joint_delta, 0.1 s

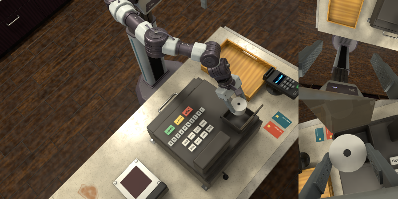R joints 98 17 -104 49 -60 -3 124, 781 -187 1172, 51 1 -86, 1 -100 0, 67. L joints 146 8 -110 88 -84 55 163, 444 47 1431, 0 0 -100, 0 -100 0, 104. Torso joints 900. Camera 1054 -724 2412, -43 21 -88, 70 69 -18

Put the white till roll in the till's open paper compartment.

R492485488440513525467491 L500500500501500500500500
